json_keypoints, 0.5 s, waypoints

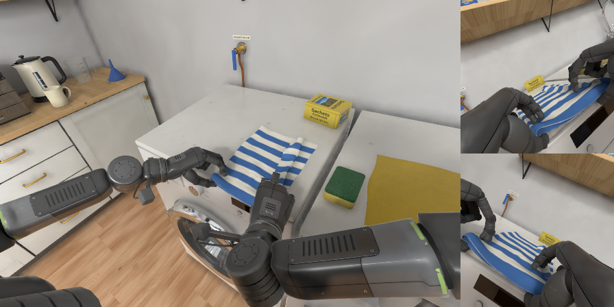R 444 220 2, 53 32 -78, 80 11 59, 45, tips 15 18 124, 24 71 126, 6 86 125, -10 40 66, -21 39 60. L 438 357 12, 47 -41 -78, -76 27 -59, 22, tips 16 -27 125, 24 -65 125, 7 -63 126, -10 -40 66, -21 -39 60. Head 36 32. Camera 148 57 424, 59 50 -63, 58 -81 -9
{"right": {"points": [379.7, 181.9, 95.9, 417.6, 216.6, -17.3, 469.5, 223.7, 21.0], "thumb": [14.8, 18.4, 124.0], "index": [23.7, 71.1, 125.6], "middle": [6.3, 85.6, 125.0], "ring": [-10.1, 40.0, 66.2], "little": [-21.5, 39.2, 59.9]}, "left": {"points": [382.1, 405.6, 105.8, 422.0, 362.3, -0.9, 454.1, 351.1, 24.1], "thumb": [15.5, -26.8, 124.5], "index": [23.8, -65.0, 125.1], "middle": [6.6, -62.9, 125.5], "ring": [-9.8, -40.1, 66.2], "little": [-20.9, -39.4, 59.6]}, "head": [0.634, 0.552]}

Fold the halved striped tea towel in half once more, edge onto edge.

{"right": {"points": [373.6, 166.7, 100.5, 415.9, 202.1, -9.5, 459.3, 208.0, 22.5], "thumb": [14.9, 23.1, 124.0], "index": [23.8, 59.4, 124.6], "ring": [-10.2, 40.0, 66.3], "little": [-21.0, 38.5, 59.5]}, "left": {"points": [377.7, 407.4, 111.7, 424.6, 361.7, 10.5, 442.9, 355.2, 24.7], "thumb": [14.9, -36.3, 124.5], "index": [23.9, -57.3, 125.2], "middle": [6.6, -51.2, 125.7], "ring": [-9.8, -40.1, 66.5], "little": [-21.5, -39.4, 59.8]}, "head": [0.632, 0.552]}
